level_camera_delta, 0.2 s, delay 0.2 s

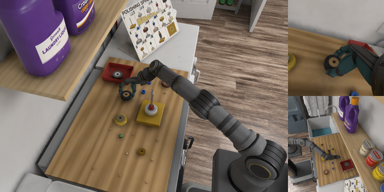R -66 860 733, -27 88 -39, -82 0 57, 50, tips 13 9 105, 20 71 105, 5 71 105. Base. Camera 902, 2 76 64, 100 -3 0

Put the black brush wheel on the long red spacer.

R512382491500500500485t500516498i499492499m500491499 B500500500
